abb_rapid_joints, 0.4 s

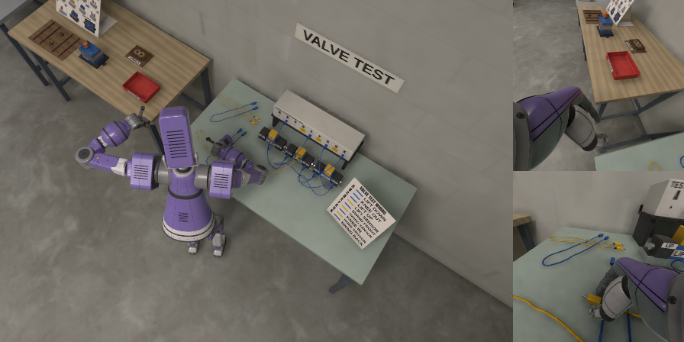R joints 47 35 -68 108 -3 -79 120, 468 -95 15, 29 32 -90, 75 -67 0, 14, tips 15 26 124, 15 68 126, 7 43 74, -10 40 66. L joints 46 85 -29 132 64 -76 127, 420 300 244, 30 -54 -79, -38 -82 42, 13, tips 15 -27 124, 15 -67 125, 7 -43 74, -10 -40 66. Torso joints 495. Base. Camera -686 -384 2198, 41 2 -91, 11 -99 2
T_ROB_R: MoveAbsJ [46.8,34.9,-67.7,108.4,-3.3,-78.9,120.0], vmax, fine, tool0;
T_ROB_R: g_MoveTo 14.3;
T_ROB_R: Set_thumb [14.6,26.4,124.3];
T_ROB_R: Set_index [15.2,68.0,125.5];
T_ROB_R: Set_middle [6.6,43.3,73.7];
T_ROB_R: Set_ring [-10.1,40.1,66.0];
T_ROB_L: MoveAbsJ [46.4,84.7,-29.4,131.7,64.1,-75.6,127.2], vmax, fine, tool0;
T_ROB_L: g_MoveTo 13.5;
T_ROB_L: Set_thumb [15.2,-26.7,124.1];
T_ROB_L: Set_index [14.8,-67.0,125.3];
T_ROB_L: Set_middle [6.5,-43.2,74.0];
T_ROB_L: Set_ring [-9.8,-40.1,66.1];
Set_torso [494.7];
Set_base [0.0,0.0,0.0];

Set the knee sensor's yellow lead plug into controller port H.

T_ROB_R: MoveAbsJ [46.8,34.9,-67.7,108.5,-3.2,-79.0,120.0], vmax, fine, tool0;
T_ROB_R: g_MoveTo 10.6;
T_ROB_R: Set_thumb [15.2,27.8,124.2];
T_ROB_R: Set_index [15.2,65.5,125.5];
T_ROB_R: Set_middle [6.6,43.3,74.7];
T_ROB_R: Set_ring [-9.6,40.1,66.3];
T_ROB_L: Set_thumb [15.3,-27.0,124.2];
T_ROB_L: Set_index [15.1,-67.3,125.2];
T_ROB_L: Set_middle [6.4,-43.8,73.8];
T_ROB_L: Set_ring [-9.8,-40.1,66.2];
